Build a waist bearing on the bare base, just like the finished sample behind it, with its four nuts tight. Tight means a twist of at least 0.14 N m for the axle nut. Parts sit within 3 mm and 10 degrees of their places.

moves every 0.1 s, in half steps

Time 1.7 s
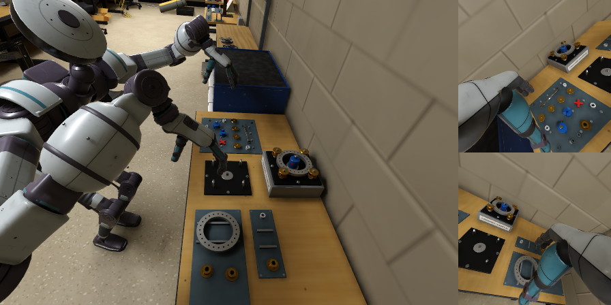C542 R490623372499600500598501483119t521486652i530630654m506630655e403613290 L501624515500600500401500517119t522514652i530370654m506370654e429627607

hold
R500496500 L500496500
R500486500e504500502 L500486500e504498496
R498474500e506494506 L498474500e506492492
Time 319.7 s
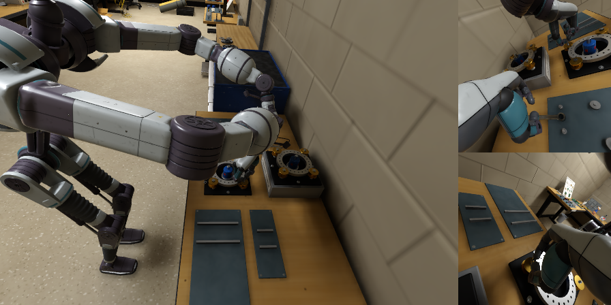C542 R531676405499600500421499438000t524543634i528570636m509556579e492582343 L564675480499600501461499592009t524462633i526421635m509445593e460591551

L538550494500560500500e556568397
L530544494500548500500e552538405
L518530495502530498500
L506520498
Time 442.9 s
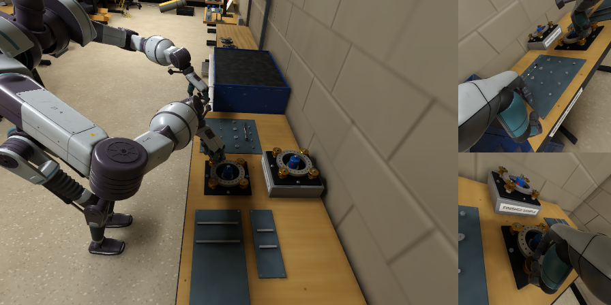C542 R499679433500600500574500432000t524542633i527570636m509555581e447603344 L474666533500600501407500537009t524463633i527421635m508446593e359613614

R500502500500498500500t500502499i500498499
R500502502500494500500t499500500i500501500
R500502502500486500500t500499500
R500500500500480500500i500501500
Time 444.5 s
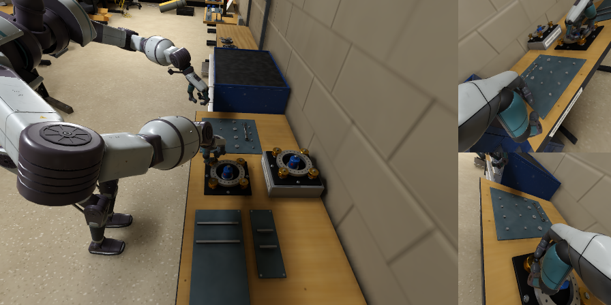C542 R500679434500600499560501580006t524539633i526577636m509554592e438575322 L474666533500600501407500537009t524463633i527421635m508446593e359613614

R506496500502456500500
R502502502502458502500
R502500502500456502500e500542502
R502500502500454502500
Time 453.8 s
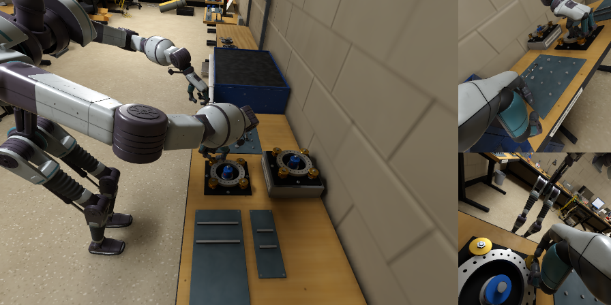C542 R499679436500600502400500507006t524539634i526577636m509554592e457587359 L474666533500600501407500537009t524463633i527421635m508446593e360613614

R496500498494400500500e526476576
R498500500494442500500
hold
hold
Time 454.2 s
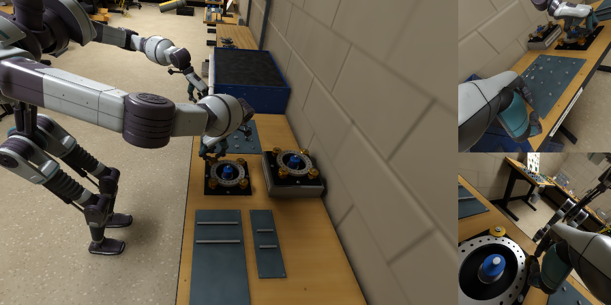C542 R499679436499600501404499472006t524539634i526577636m509554592e460584368 L473666533500600500407500537009t524463633i527421635m508446593e359613614

hold
hold
Rt500501500i500498500
Rt500504500i500495500
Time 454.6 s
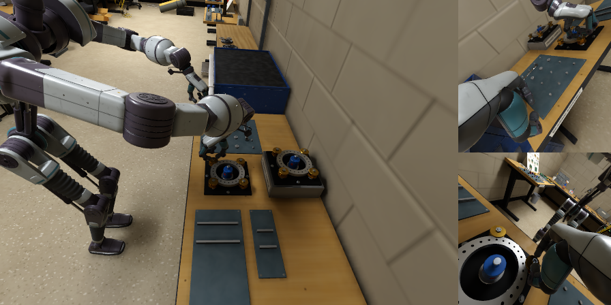C542 R499679436499600500404499472005t524540634i526576636m509554592e460584368 L474666533500600500407500537009t524463633i527421635m508446593e359613614

Rt500505500i500494500
Ri501494500
Rt500503500i501494500
Rt500499499i500498499
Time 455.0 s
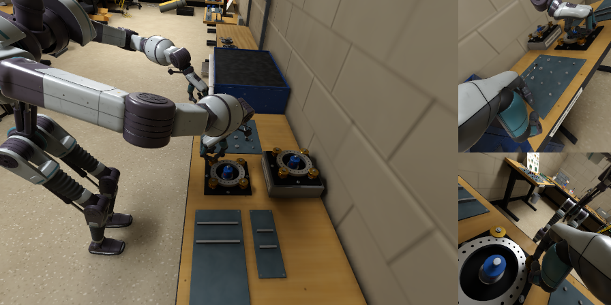C542 R499679435500600500404500472000t524544634i527571637m509554592e460584368 L473666533500600500407500537009t524463633i527421635m508446593e359613614

Rt501502498i501496497m500500499
Rm500500497
R502502500500502500500t500504499i501495498m500500496
R502502500500536500500i501494498m500500496
R502502500500580498500m500500496e483516449
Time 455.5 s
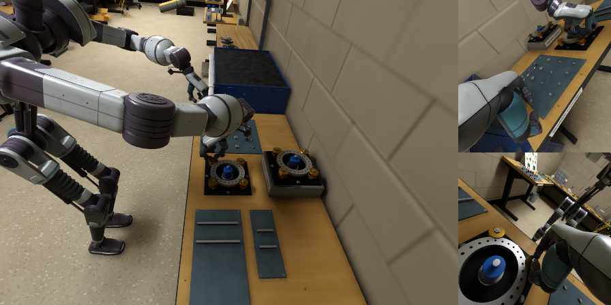C542 R499679436500600499402500480000t524544633i527571636m509554589e460585367 L473666533500600500407500537009t524463633i527421635m508446593e359613614

R504502498500610500500t500505498i501493497m500500496
R506502498502618500500t501506497m500500496e466514406
R506502498504620500500i501493496m500500497
R506502496504618498500t501507497i501492496m500501497e449500389
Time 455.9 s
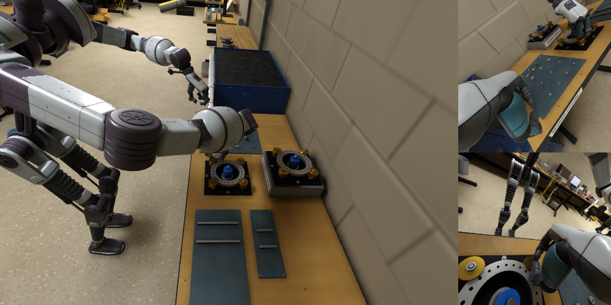C542 R500679436500600498417501556000t524544633i527571636m509554584e454588350 L473666533500600500407500537009t524463633i527421635m508446593e359613614

R504502496504616498500
R504502496504614498500t501508497i502491496m500501497e444478400
R502502496506602500500
R502502496506584498500e464466440
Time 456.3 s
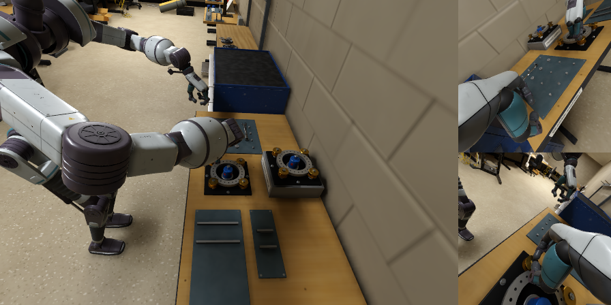C542 R501679435500600498481502598000t524543633i527570636m509555581e444583331 L473666533500600500407500537009t524463633i527421635m508446593e359613614

R500502496504572498500t501509496m500500498
R500502498502564498500
R500502498502556500500e495448488
R500502498502548498500
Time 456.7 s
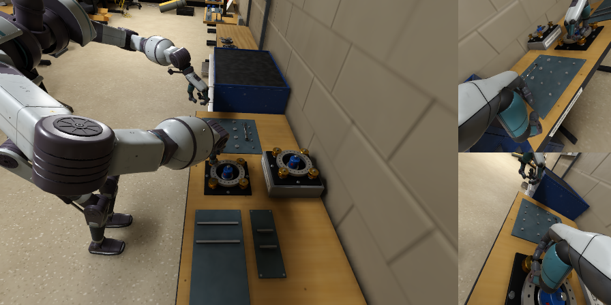C542 R501679434499600499527502596000t524543633i528570636m509555579e441574326 L473666533500600500407500537009t524463633i527421635m508446593e359613614

R498502500502542498500
R498502500500542500500e496482496
R498502500500542500500
R498504500500546500500
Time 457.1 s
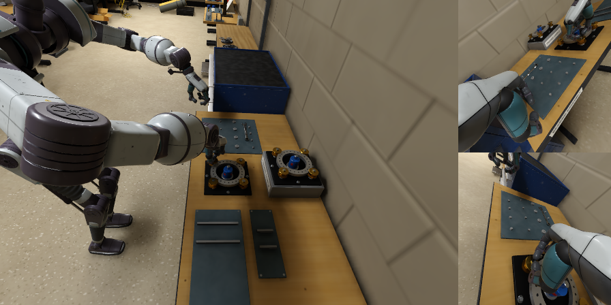C542 R501679434499600499555501583000t524543633i528570636m509555579e440569325 L474666533500600500407500537009t524463633i527421635m508446593e359613614

R498504500500552498500
R498502500500556498500e485558485
R498502500500558498500
R498504500500570498500e498552504
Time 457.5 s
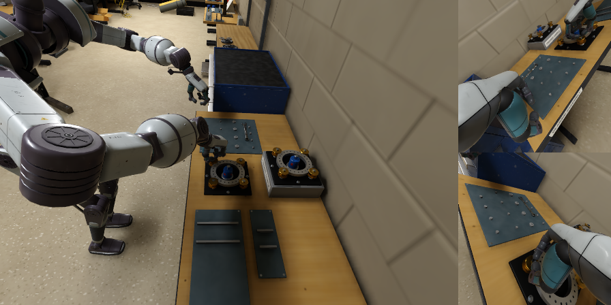C542 R501679433499600499582501557000t524543633i528570636m509555579e437579321 L473666533500600500407500537009t524463633i527421635m508446593e359613614

R498504500500586498500
R498504500500600498500e525554544
R498504500498610498500
R498504502498616498500e551550587
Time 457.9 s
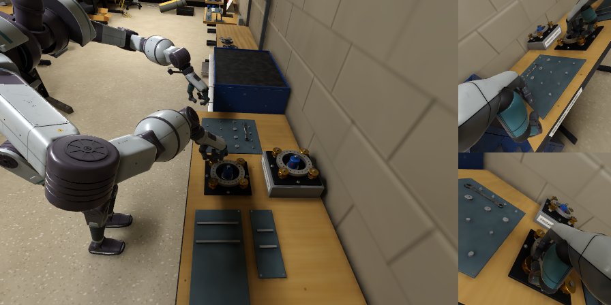C542 R500679433499600501600501493000t524543633i528570636m509555579e441590328 L473666533500600501407500537009t524463633i527421635m508446593e359613614

R498504502498618500500
R498502502496600500500e543546591
R498504502494558500500
hold
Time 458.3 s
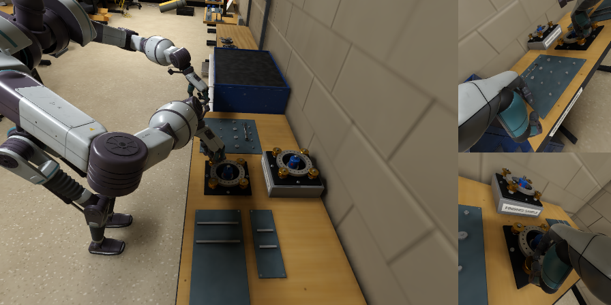C542 R499679433500600501575500434000t523543633i528570636m509555579e448598343 L474666533500600501407500537009t524463633i527421635m508446593e359613614

R502502500498504502500
hold
Rt504510496i501493496
R502502500498498500500t502506497i500496497
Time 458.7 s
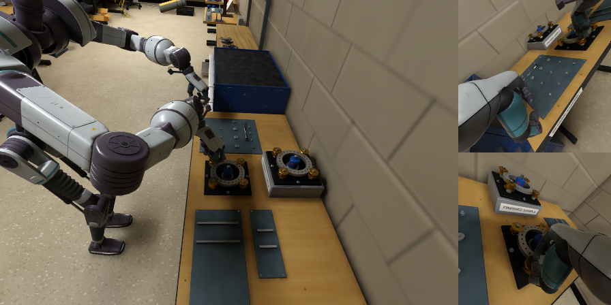C542 R499679433500600500574500432000t523543633i528570636m509555579e448599344 L473666533500600500407500537009t524463633i527421635m508446593e359613614

R502502502498494500500t500501500i500499500
R502502502498490500500t500499500i500501500
R500502500500484502500
R500502500500468502500t500498500i500501500e492482473
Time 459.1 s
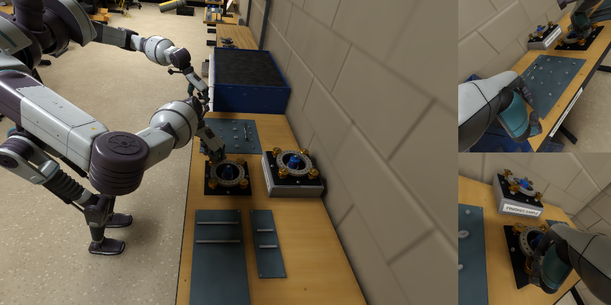C542 R499679433500600499578499438000t523542633i527571636m509555579e448598343 L474666533500600500407500537009t524463633i527421635m508446593e359613614

R500500500500442502500t500498500i500502500
R502500498500416500500t500495500i500505500e468458432
R502498498500398500500i499507499m500499506
R502498498502390500500t501498500m500500507e451452417
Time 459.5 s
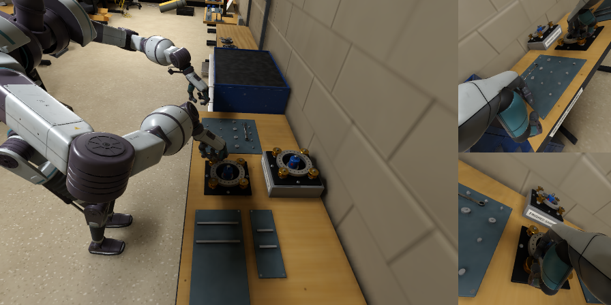C542 R500679433500600498599500486007t523538633i527575636m509555580e443590331 L474666533500600500407500537009t524463633i527421635m508446593e359613614

R502500498502394502500t501501500i499502499m500500507
R504498498504404502500t501502500m500500507e469448450
R504498500504418502500i500499500m500500506
R504498500504432500500m500499506
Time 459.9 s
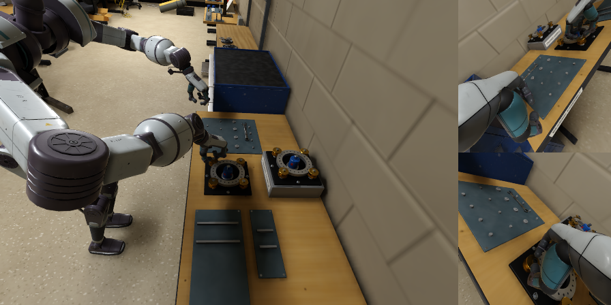C542 R500679433500600498585501552007t524539633i526577635m509555590e437580322 L474666533500600500407500537009t524463633i527421635m508446593e359613614

R502500502504440502500e506448502
R502500500502442502500
R504496500502448502500
R502500500502456502500
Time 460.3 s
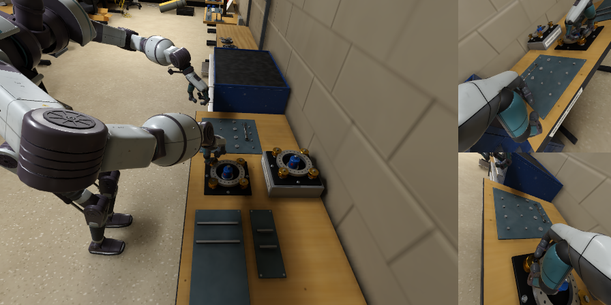C542 R500679434500600498558501582006t524539633i526577635m509554593e440569324 L474666533500600500407500537009t524463633i527421635m508446593e359613614

R504498502502460502500
R504500502500460502500e502522502
R502500502500460502500e493558490
R500502500500460502500
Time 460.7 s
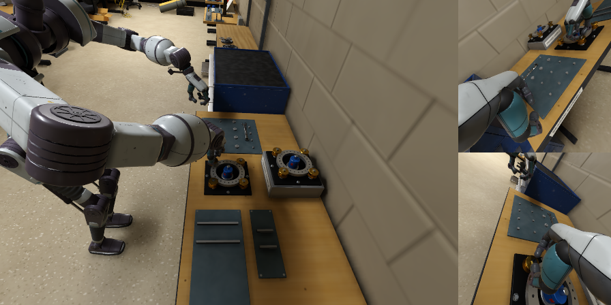C542 R501679434500600499532501595006t524539633i526577635m509554593e441572325 L474666533500600500407500537009t524463633i527421635m508446593e359613614

R500500500500450500500
R502498504500438500500
R500500506500432502500e518550533
R500500504500422502500e529536550
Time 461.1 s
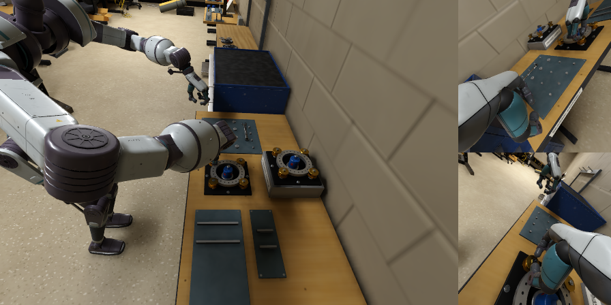C542 R501679435500600499492501600006t524539633i526577635m509554593e442583328 L473666533500600501407500537009t524463633i527421635m508446593e359613614

R500502504498408502500
R498504504498394502500e555522593
R498504504496386502500
R498500504496384502500e557500614
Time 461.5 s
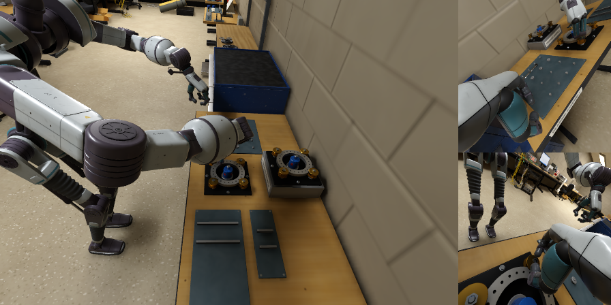C542 R500679435501600501429500570006t524539633i526577635m509554593e451588344 L474666533500600501407500537009t524463633i527421635m508446593e359613614

R496500504494384502500
R496500502494382500500e544484607
R496500500494382500500
R498500500494404500500e526476572
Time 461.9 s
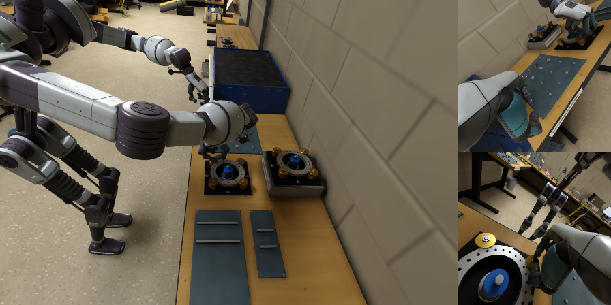C542 R499679436500600502400500494006t524539633i526577635m509554593e459586363 L474666533500600501407500537009t524463633i527421635m508446593e360613614

R498502500494448500500
hold
R502500496
hold
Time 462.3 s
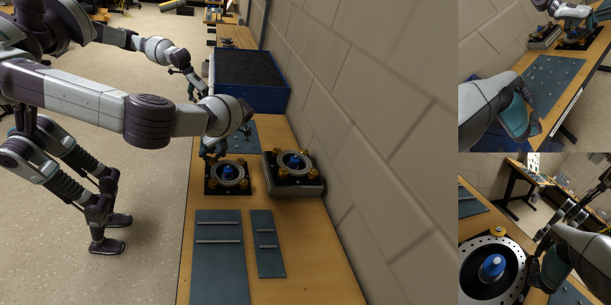C542 R499679436500600500404500472006t524539633i526577635m509554593e461585368 L474666533500600500407500537009t524463633i527421635m508446593e359613614

Rt500503500i500497500
R500500500t500504500i500495500
Rt500504500
Rt500504500i501495500
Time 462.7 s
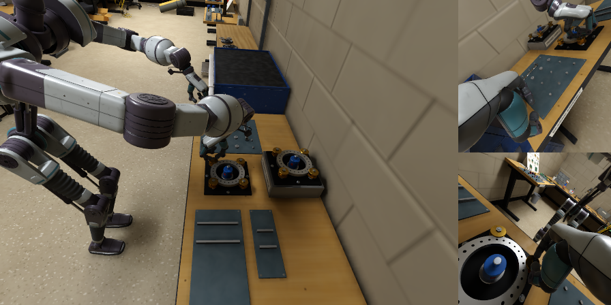C542 R499679435500600500404500472001t524543633i527573635m509554593e461584368 L474666533500600500407500537009t524463633i527421635m508446593e359613614

Rt500503500i501495500
Rt500503500i500500499
Rt500501498i500497498m500500499
Rt501503497i501495497m500500497
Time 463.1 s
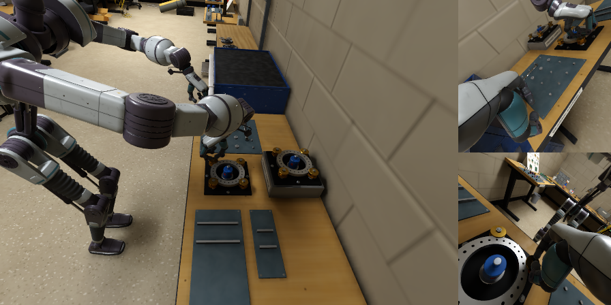C542 R499679435500600500404500472000t524544633i527572635m509554592e461584368 L474666533500600500407500537009t524463633i527421635m508446593e359613614

R500502500500520500500t501501498i501496498m500499496
R502502500500564500500t501502499i501496498m500500496e486514463
R502502500500600500500t500503499i500496498m500500496
R504500498502616498500t500504498i500495498m500500496e469514414
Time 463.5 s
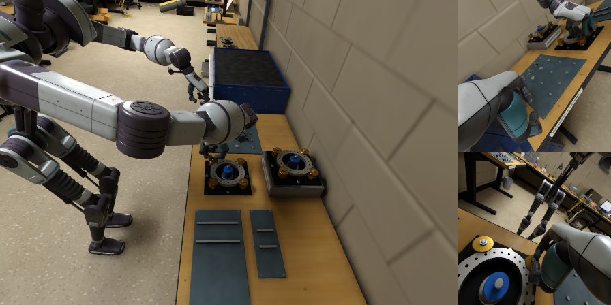C542 R499679436500600498402501520000t524544633i527571635m509554587e458587362 L474666533500600500407500537009t524463633i527421635m508446593e359613614

R504500498502618498500t500505498i501495498m500500496
R506500498504618498500i501494498m500500497e452504391
R504502496504618500500t501506498m500501497
R504500496504616498500t501507497i501493497m500501497e444486394
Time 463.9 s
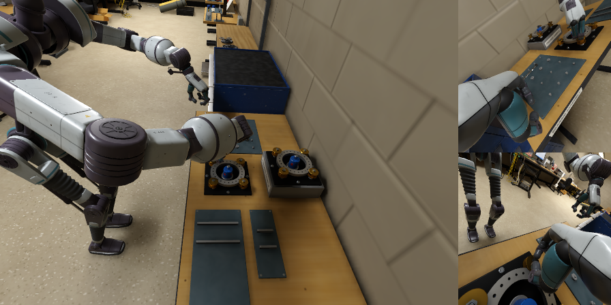C542 R500679435500600497449502586000t524544633i527571635m509554583e450587342 L473666533500600500407500537009t524463633i527421635m508446593e359613614

R504500496504606498500m500501497
R502500496506588498500t501508496i501492496m500501497e458468431
R500502496506576498500
R500502498502568498500
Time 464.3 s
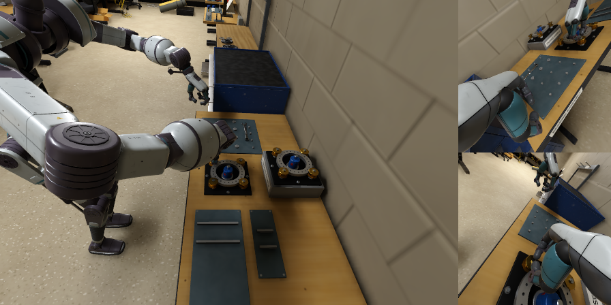C542 R501679435499600498508502600000t524543633i527571635m509555580e442581328 L474666533500600500407500537009t524463633i527421635m508446593e359613614

R500502498502558498500e495436486
R500502498502548498500
R500502498502544498500
R498502498500542498500e498466498
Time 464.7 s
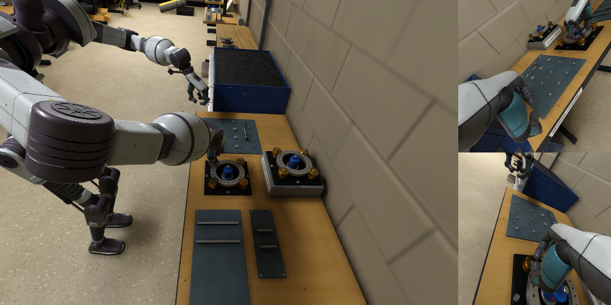C542 R501679434500600499542501591000t524543633i527571635m509556580e441568326 L473666533500600500407500537009t524463633i527421635m508446593e359613614

R498502500500540500500e492500492
R498502500500542500500
R498502500500548500500
R498502500500554498500
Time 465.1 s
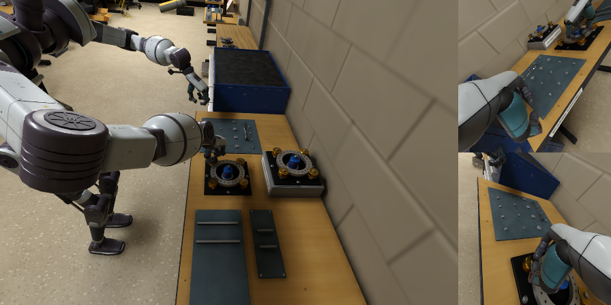C542 R501679434499600499568502573000t524543633i527570635m509556580e439571324 L474666533500600500407500537009t524463633i527421635m508446593e359613614

R498502500500556498500
R500502500500560498500e492554496
R498502500500576498500
R498502500500592498500e516554529
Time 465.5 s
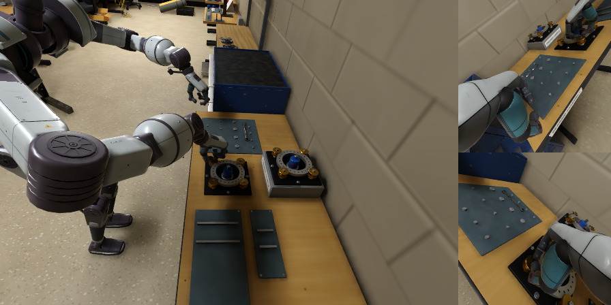C542 R500679433499600500595501532000t524543633i527571635m509556580e437583322 L473666533500600500407500537009t524463633i527421635m508446593e359613614

R498502500498604498500
R498502500498612498500e546550577
R498502502498616498500
R498502502496616498500e550554601
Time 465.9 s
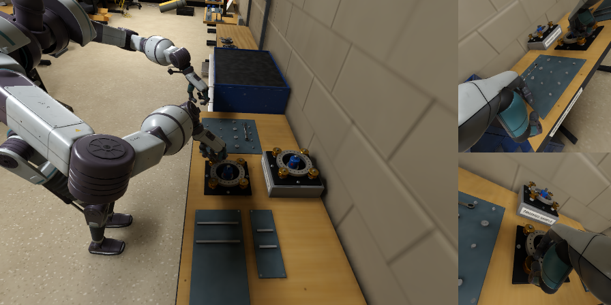C542 R499679433500600502590501456000t524543633i527570635m509556580e444593334 L473666533500600501407500537009t524463633i527421635m508446593e359613614

R498502502496586500500
R500502502494542500500
hold
hold
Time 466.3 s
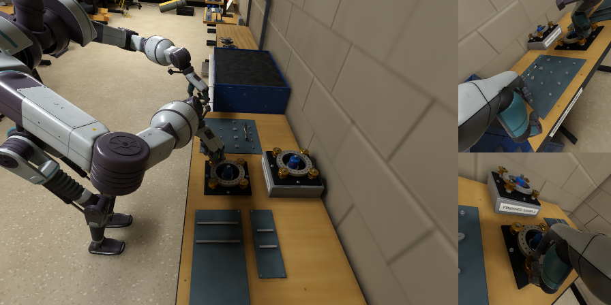C542 R499679433501600500574499432000t523543633i527570635m509556580e448599344 L473666533500600501407500537009t524463633i527421635m508446593e360613614

R502502500498496502500t502508497m500500499
R502500500498490502500t501504499i501497499
R502500502500484502500t499500500i500501500m500500501
R502502502500474500500t500499500m500500501e493484482
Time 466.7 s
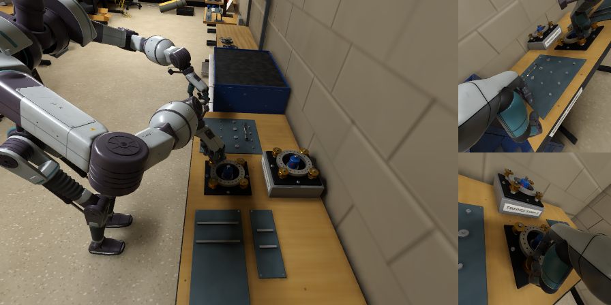C542 R499679433500600499579500439000t523543633i527571635m509555580e448598343 L474666533500600500407500537009t524463633i527421635m508446593e359613614

R502502500500450500500t500498500
R502500498500424502500i500501500e472462436
R502500496500402502500t500497500i499502500
R502498498500390502500t500496500i499504500e453450417
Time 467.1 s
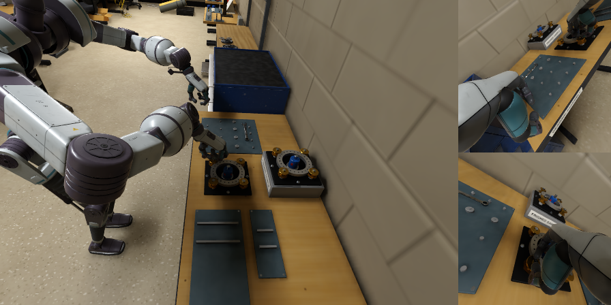C542 R500680433500600498600500490004t523540633i527572635m509556580e443592333 L474666533500600500407500537009t524463633i527421635m508446593e359613614

R502498498502392500500
R502498500504400500500t501499500i500504500m500499504e467448446
R502502498504414502500t501501500i500502500m500500507
R504496500502428502500m500499509
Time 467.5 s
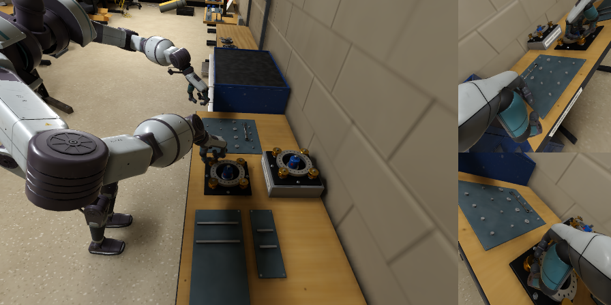C542 R500680433500600498584501554007t524539633i527576635m509555585e437581322 L473666533500600500407500537009t524463633i527421635m508446593e359613614

R504496500502438502500m499500507e504446500
R502500500502442502500t500501500m499499506
R504498500502446502500
R502500502502452502500m500500502
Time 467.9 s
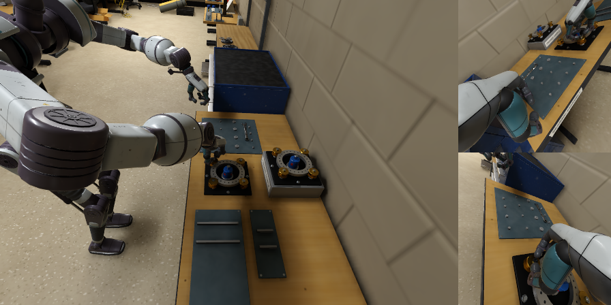C542 R500679434500600498556501583005t524540633i527577635m508554592e439570324 L473666533500600500407500537009t524463633i527421635m508446593e359613614

R504498500502458502500
R504500500500462502500e504510504
R504500502500462502500m500500501e494550494
R500502502500460502500
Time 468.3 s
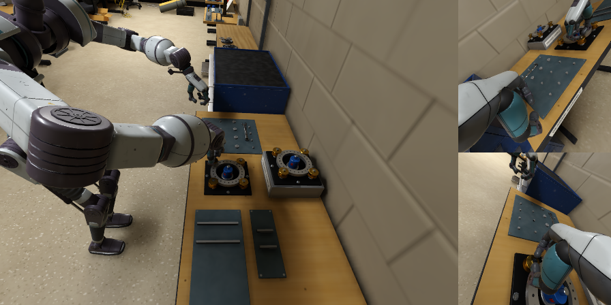C542 R501679434500600498531502595006t524540633i527577635m508554593e441571326 L474666533500600500407500537009t524463633i527421635m508446593e359613614

R502498500502452502500
R500500502500442502500
R500500504500434500500
R500500506500426500500e526540542
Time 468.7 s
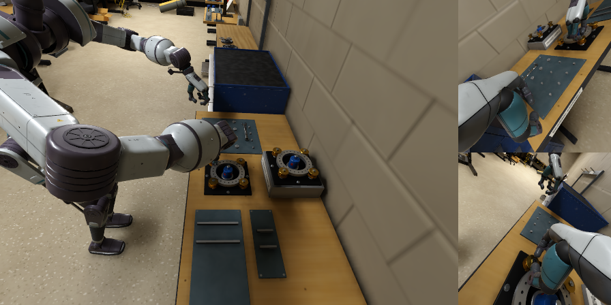C542 R501679434501600499489501599006t524540633i527577635m508554593e441582327 L474666533500600501407500537009t524463633i527421635m508446593e359613614

R500502504500412502500
R500502506498396502500e553524589
R498502506496388502500
R498498506496384502500e559500614
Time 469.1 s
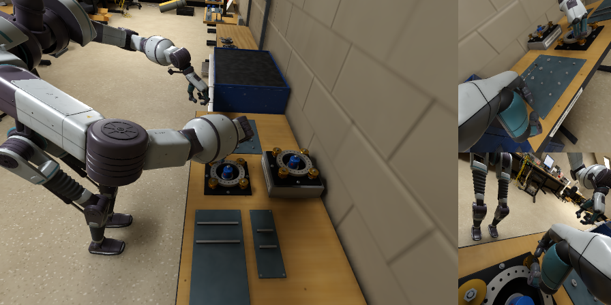C542 R500679435501600501426500567006t524540633i527577635m508554593e450588342 L474666533500600501407500537009t524463633i527421635m508446593e359613614

R496502502494384502500
R498500502494384502500e546486609
R496500500494384500500
R496500500494392500500e529476582
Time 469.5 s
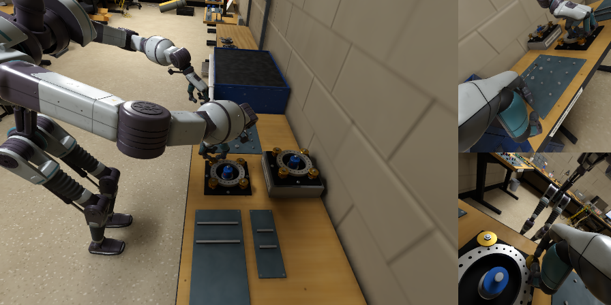C542 R499679435500600502400500491006t524540633i527577635m508554593e458587362 L474666533500600501407500537009t524463633i527421635m508446593e360613614

R498502498492432500500
hold
hold
hold
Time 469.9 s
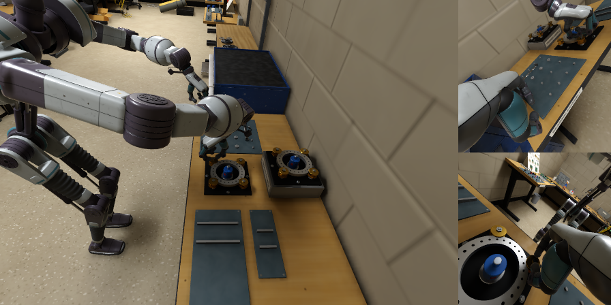C542 R499679435500600499404500472006t524540633i527577635m508554593e461585368 L474666533500600500407500537009t524463633i527421635m508446593e359613614

hold
R500500502
Rt500504500i500496500
Rt500505500i500495500
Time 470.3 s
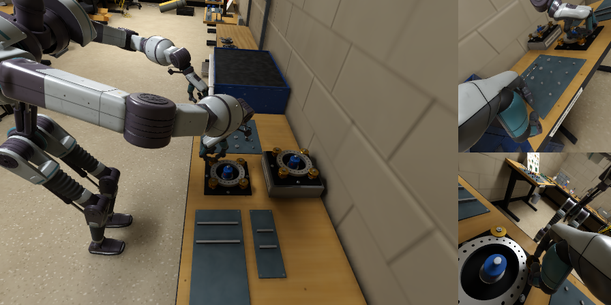C542 R499679435500600499404500472003t524541633i527575635m508554593e461585369 L474666533500600500407500537009t524463633i527421635m508446593e359613614

hold
Rt500503500i501495500
Rt500498500i500499500
Rt501501499i501497498m500500499
Rm500500497
Rt501503499i501496498m500499496
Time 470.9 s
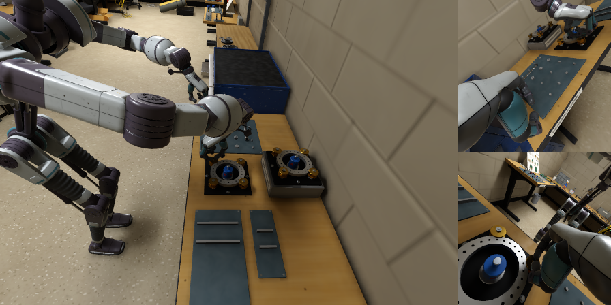C542 R499679435500600499404500472000t524544633i527572635m508554591e461585369 L473666533500600500407500537009t524463633i527421635m508446593e359613614

Rt500503499i500495498m500500496
Rt500504499m500500496
R502500500502528500500i501494497m500500496
R502500500502574500500t500505498i501493497m500500496e485514455
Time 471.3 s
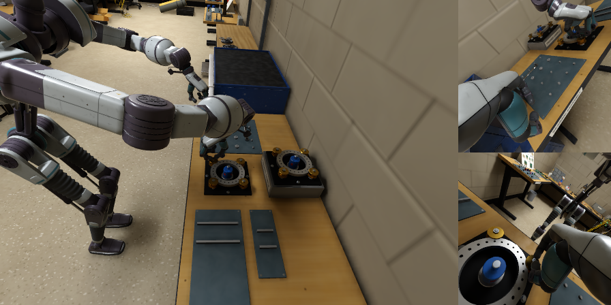C542 R499679436500600499401500485000t524544633i527572636m508554586e460585368 L473666533500600500407500537009t524463633i527421635m508446593e359613614

R502502498502606500500m500500496
R504502498502616498500t501506497i502493496e465514408
R504502498502618498500t501507497i502492496m500501497
R506502498502618500500t501508497m500501497e450502393
